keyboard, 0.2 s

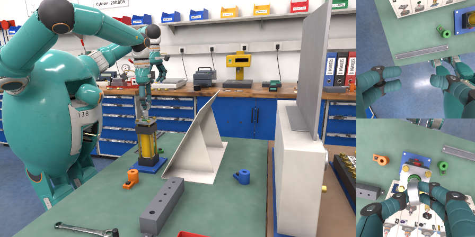R -135 206 953, 0 100 1, 3 -1 100, 4, tips 0 -10 141, 12 10 146, -12 12 147. L -114 152 1236, 0 100 0, -56 0 -83, 41, tips 0 30 129, 12 -28 130, -12 -28 130. Base. Camera 457, -1 26 96, 100 4 0

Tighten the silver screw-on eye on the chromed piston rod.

R> w1 e19 x4
